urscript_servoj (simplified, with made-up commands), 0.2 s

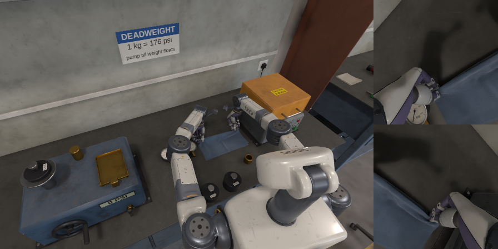R joints 84 9 -97 19 96 -80 -1, 692 -214 904, -57 -11 -82, 80 16 -58, 0, tips 17 42 126, 22 52 126, 8 52 127, -12 47 122, -28 49 109. L joints 86 2 -101 39 95 -78 49, 648 19 904, -56 -11 -82, -80 -16 57, 0, tips 14 -42 125, 22 -52 126, 4 -51 126, -13 -47 121, -28 -49 109. Torso joints 708. Base. Camera -92 311 1854, 68 -18 -72, -24 -97 1
right: servoj([1.4609, 0.1599, -1.6904, 0.3354, 1.6672, -1.3948, -0.0194])
right: rq_move(255)
right: set_thumb([0.017, 0.042, 0.126])
right: set_index([0.022, 0.052, 0.126])
right: set_middle([0.008, 0.052, 0.127])
right: set_ring([-0.012, 0.047, 0.122])
right: set_little([-0.028, 0.049, 0.109])
left: servoj([1.4965, 0.0287, -1.7656, 0.6876, 1.6509, -1.3648, 0.8553])
left: rq_move(255)
left: set_thumb([0.014, -0.042, 0.125])
left: set_index([0.022, -0.052, 0.126])
left: set_middle([0.004, -0.051, 0.126])
left: set_ring([-0.013, -0.047, 0.121])
left: set_little([-0.028, -0.049, 0.109])
set_torso([0.708])
set_base([0.000, 0.000, 0.0000])

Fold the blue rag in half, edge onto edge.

right: servoj([1.4571, 0.1374, -1.6887, 0.2881, 1.6656, -1.3914, -0.0416])
right: set_thumb([0.021, 0.085, 0.102])
right: set_index([0.018, 0.026, 0.114])
right: set_middle([0.005, 0.038, 0.119])
right: set_ring([-0.012, 0.048, 0.122])
left: servoj([1.4928, 0.0192, -1.7656, 0.6677, 1.6464, -1.3607, 0.8470])
left: set_thumb([0.021, -0.081, 0.102])
left: set_index([0.018, -0.026, 0.113])
left: set_middle([0.005, -0.039, 0.119])
left: set_ring([-0.013, -0.047, 0.122])
set_base([0.000, 0.000, -0.0001])
